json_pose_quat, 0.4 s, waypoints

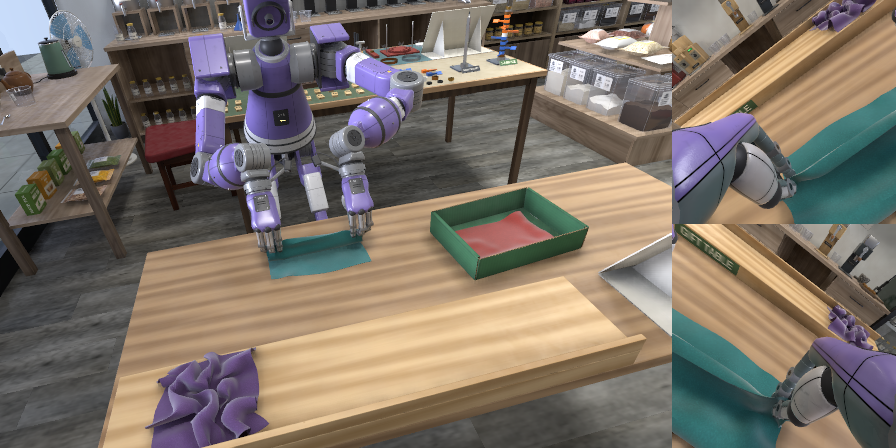R 626 -97 54, -1 0 -100, 100 0 -1, 0, tips 15 40 125, 22 52 126, 4 49 126, -13 47 122. L 627 104 55, -1 -1 -100, -100 0 1, 0, tips 16 -38 124, 21 -52 126, 4 -48 125, -13 -46 122. Base. Camera 1446 -86 658, -81 14 -57, 22 97 -7
{"right": {"position": [0.626, -0.097, 0.054], "rotation": [0.006, -0.708, -0.707, 0.004], "gripper": 0.000, "thumb": [0.015, 0.040, 0.125], "index": [0.022, 0.052, 0.126], "middle": [0.004, 0.049, 0.126], "ring": [-0.013, 0.047, 0.122]}, "left": {"position": [0.627, 0.104, 0.055], "rotation": [0.007, 0.707, -0.708, -0.003], "gripper": 0.000, "thumb": [0.016, -0.038, 0.124], "index": [0.021, -0.052, 0.126], "middle": [0.004, -0.048, 0.125], "ring": [-0.013, -0.046, 0.122]}, "base": [0.000, 0.000, 0.000]}

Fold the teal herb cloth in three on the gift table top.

{"right": {"position": [0.643, -0.097, 0.038], "rotation": [0.037, -0.706, -0.706, 0.037], "thumb": [0.017, 0.059, 0.117], "index": [0.020, 0.038, 0.121], "middle": [0.005, 0.043, 0.122]}, "left": {"position": [0.645, 0.105, 0.038], "rotation": [0.036, 0.705, -0.707, -0.037], "thumb": [0.017, -0.053, 0.118], "index": [0.020, -0.041, 0.121], "middle": [0.004, -0.045, 0.123], "ring": [-0.013, -0.047, 0.122]}}
